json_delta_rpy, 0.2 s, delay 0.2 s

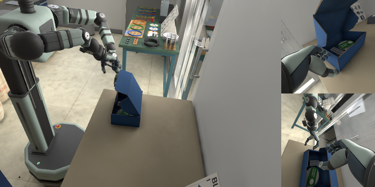R 460 -76 1093, 5 5 -100, 61 79 7, 47, tips 14 10 105, 17 70 105, 3 69 105, -10 69 103. L 504 39 902, -10 -58 -81, -94 32 -12, 50, tips 13 -8 105, 17 -70 105, 3 -71 105, -10 -71 102. Base. Camera 633 -925 1628, 1 78 -62, 99 6 9

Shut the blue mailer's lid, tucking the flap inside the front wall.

{"right": {"grip": 0.35, "thumb": {"thumb_x": -8.5, "thumb_y": 35.7, "thumb_z": -25.5}, "index": {"index_x": 1.6, "index_y": 11.7, "index_z": -10.7}, "middle": {"middle_x": 0.9, "middle_y": 28.3, "middle_z": -17.5}, "ring": {"ring_x": -2.7, "ring_y": 30.6, "ring_z": -13.9}}, "left": {"grip": 0.63}}
